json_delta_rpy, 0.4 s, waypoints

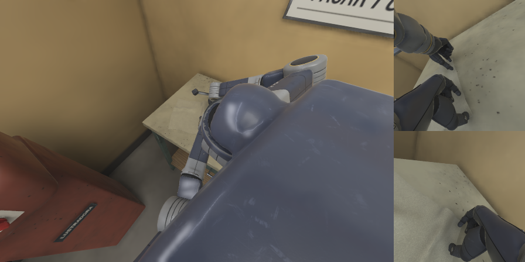R 314 -598 875, 0 1 -100, 39 -92 -1, 27, tips 16 17 124, 15 74 125, 6 44 74, -10 40 66, -22 39 59. L 236 -439 876, 1 -2 -100, -48 88 -2, 25, tips 15 -19 124, 15 -75 125, 6 -44 75, -10 -40 66, -22 -39 60. Camera 70 -61 1464, 31 -47 -83, -84 -55 0

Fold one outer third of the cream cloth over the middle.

{"right": {"position": {"x": -12.0, "y": -13.2, "z": -4.6}, "rotation": {"roll": 0.1, "pitch": 0.1, "yaw": -2.8}, "grip": 0.26, "thumb": {"thumb_x": -2.3, "thumb_y": 2.1, "thumb_z": 0.0}, "index": {"index_x": -0.2, "index_y": 0.6, "index_z": 0.6}, "middle": {"middle_x": 0.1, "middle_y": -0.1, "middle_z": -0.2}, "ring": {"ring_x": 0.0, "ring_y": 0.1, "ring_z": -0.2}, "little": {"little_x": 0.4, "little_y": -0.1, "little_z": -0.6}}, "left": {"position": {"x": -0.2, "y": 0.3, "z": -3.7}, "rotation": {"roll": 0.1, "pitch": 0.0, "yaw": 0.0}, "grip": 0.27, "thumb": {"thumb_x": 0.3, "thumb_y": 0.7, "thumb_z": 0.2}, "index": {"index_x": 0.0, "index_y": -0.1, "index_z": 0.0}, "middle": {"middle_x": 0.0, "middle_y": 0.1, "middle_z": 0.0}, "ring": {"ring_x": 0.0, "ring_y": 0.0, "ring_z": 0.1}, "little": {"little_x": 0.2, "little_y": 0.0, "little_z": 0.1}}}
